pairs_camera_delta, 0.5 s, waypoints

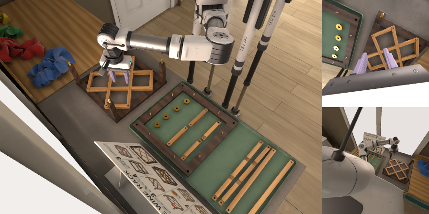R -165 -114 959, 3 54 84, -99 -11 11, 44. Base. Camera 934, -4 -54 -84

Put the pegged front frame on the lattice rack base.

position x=+172 y=+99 z=-34 rotation rx=+1.0 ry=+9.5 rz=+14.0 | base forward=+0 left=+0 turn_left=+0.0
